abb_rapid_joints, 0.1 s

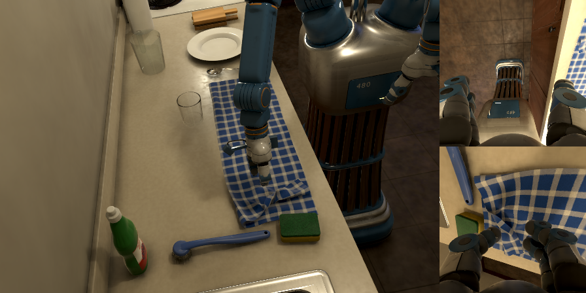R joints 25 41 -13 89 2 27 141, 508 -462 83, 27 0 -96, -96 -1 -27, 32, tips 0 -28 116, 15 27 117, -15 27 117. L joints -46 50 -25 78 2 64 117, 494 -69 250, 0 0 -100, 0 -100 0, 115, tips 0 72 116, 15 -71 117, -15 -71 117. Torso joints 305. Camera 1161 -578 850, -71 2 -70, 14 98 -12
T_ROB_R: MoveAbsJ [25.3,40.9,-12.7,88.5,2.2,27.1,141.4], vmax, fine, tool0;
T_ROB_R: g_MoveTo 32.4;
T_ROB_R: Set_thumb [0.0,-28.3,116.3];
T_ROB_R: Set_index [14.8,26.6,117.3];
T_ROB_R: Set_middle [-15.4,26.8,117.4];
T_ROB_L: MoveAbsJ [-45.9,50.0,-25.2,78.4,1.5,64.1,116.6], vmax, fine, tool0;
T_ROB_L: g_MoveTo 114.6;
T_ROB_L: Set_thumb [0.0,72.0,115.6];
T_ROB_L: Set_index [15.2,-70.7,117.3];
T_ROB_L: Set_middle [-15.2,-70.6,117.3];
Set_torso [304.6];

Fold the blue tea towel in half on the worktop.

T_ROB_R: MoveAbsJ [18.8,41.8,-17.7,91.5,-0.1,29.5,145.7], vmax, fine, tool0;
T_ROB_R: g_MoveTo 32.3;
T_ROB_R: Set_index [14.8,26.4,117.3];
T_ROB_R: Set_middle [-15.3,26.8,117.3];
T_ROB_L: MoveAbsJ [-45.9,50.1,-25.2,78.2,1.5,64.1,116.7], vmax, fine, tool0;
